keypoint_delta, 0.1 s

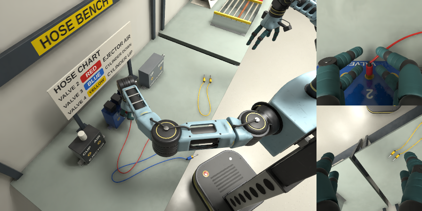R 503 599 793, 0 100 0, -88 0 -48, 112, tips 19 -66 131, 19 66 131, -19 66 131, -19 -66 131. L -128 839 526, -1 100 0, -52 0 -86, 20, tips 19 18 132, 19 -18 131, -19 -19 131, -19 20 131. Base. Camera 913, 1 82 57, 100 -1 0

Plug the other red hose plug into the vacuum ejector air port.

R500500500500500499500500499 L517477482497500496506499502t500500500i500499500m500501500r500500500 B500500500
